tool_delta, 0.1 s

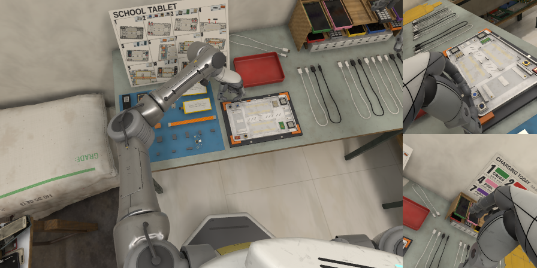R 430 490 460, 0 100 0, -6 0 100, 104, tips 9 -10 133, 25 112 135, 7 113 135, -11 113 131. L 99 907 490, 0 97 -26, -100 -1 -5, 11, tips 17 -32 123, 18 -71 124, 7 -47 72, -11 -45 63. Base. Camera 956, -1 93 36, 100 1 0

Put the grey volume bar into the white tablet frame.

R500500500 L492445498501499494489t500494499i501506498m500499499r500500500 B500500500
